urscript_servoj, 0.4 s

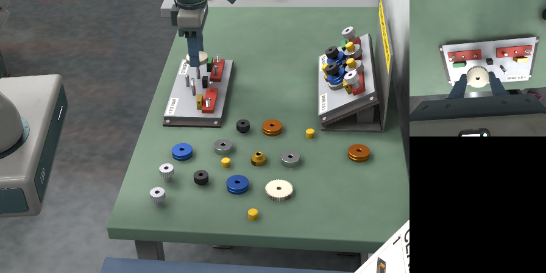R joints -38 31 -5 110 5 39 39, 457 265 78, 0 0 -100, -15 -99 0, 46. Torso joints 573. Base. Camera 502 -985 790, -3 80 -60, 100 -2 -7
servoj([-0.6631, 0.5410, -0.0957, 1.9234, 0.0811, 0.6791, 0.6728])
rq_move(148)
set_torso([0.573])
set_base([0.000, 0.000, 0.0000])

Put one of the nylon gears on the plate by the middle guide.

servoj([-0.6668, 0.5429, -0.0958, 1.9281, 0.0808, 0.6714, 0.6769])
rq_move(171)
set_base([0.000, 0.000, 0.0002])
